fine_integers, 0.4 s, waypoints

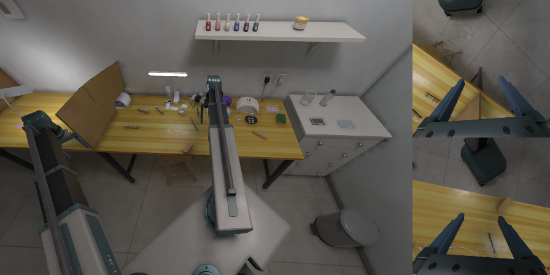R 470 -489 972, -15 23 -96, 63 77 9, 80. L 794 170 962, 0 0 -100, 0 100 0, 80. Camera 17 -51 1654, 44 -40 -80, -67 -74 0
47021,-48876,97157,-9676,-27447,-2523,8000,79378,16958,96231,9,-31402,-29,8000

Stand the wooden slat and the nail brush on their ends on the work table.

50808,-39478,98602,-14672,-23410,-3865,8000,79377,16937,96278,6,-31409,-20,8000
